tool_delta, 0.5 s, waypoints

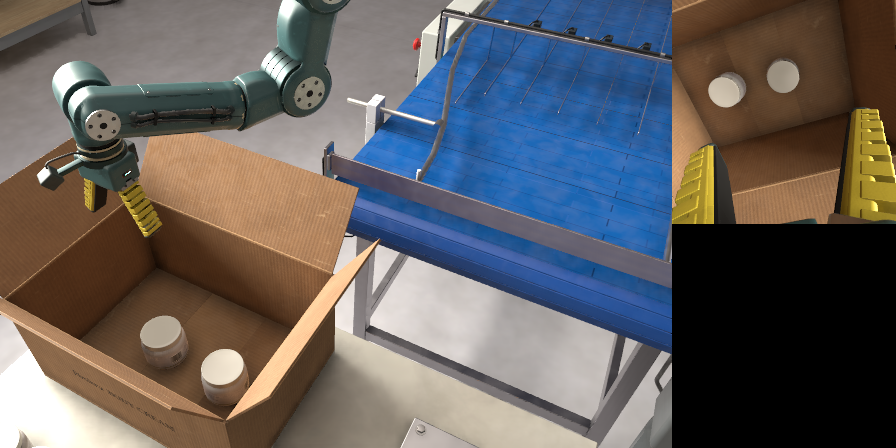R -341 637 699, 0 100 0, -86 0 50, 92. Base. Camera 1010, 0 68 74, 100 0 0

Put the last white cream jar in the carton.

R500501465500499500500 B500500500
